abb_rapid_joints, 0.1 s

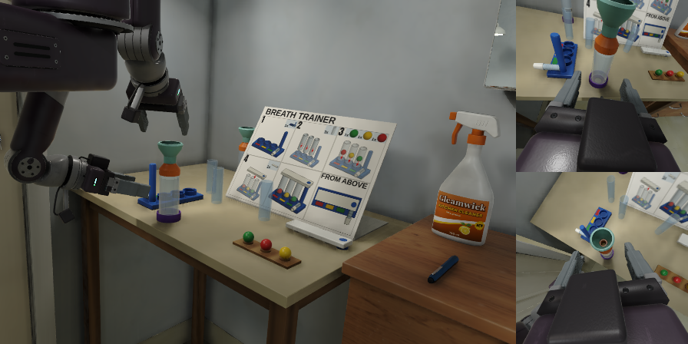R joints -9 9 67 108 -1 -47 0, 419 -131 232, 69 12 -72, 17 -99 0, 80. L joints -37 75 47 76 -1 -91 0, 402 -73 92, 75 -59 -30, -61 -79 1, 73. Torso joints 877. Base. Camera -379 -520 344, 95 21 -23, 23 -97 7
T_ROB_R: MoveAbsJ [-8.8,8.6,66.5,107.8,-0.8,-47.1,0.2], vmax, fine, tool0;
T_ROB_R: g_MoveTo 79.7;
T_ROB_L: MoveAbsJ [-36.9,74.8,47.3,76.1,-1.0,-90.6,0.2], vmax, fine, tool0;
T_ROB_L: g_MoveTo 73.5;
Set_torso [877.3];
Set_base [0.0,0.0,0.0];

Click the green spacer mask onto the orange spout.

T_ROB_R: MoveAbsJ [-8.7,5.7,65.0,110.5,-1.0,-45.3,0.2], vmax, fine, tool0;
T_ROB_L: MoveAbsJ [-36.9,74.8,47.3,76.1,-1.0,-90.5,0.2], vmax, fine, tool0;
